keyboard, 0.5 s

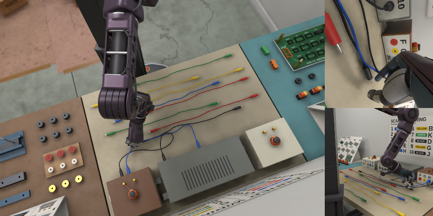R -178 938 209, -57 79 -21, 34 0 -94, 9, tips 12 24 105, 13 55 105, 6 36 63, -8 34 56, -18 33 50. Base. Camera 965, -5 93 36, 100 5 0

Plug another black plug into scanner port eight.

> d3 f1 s2 x1
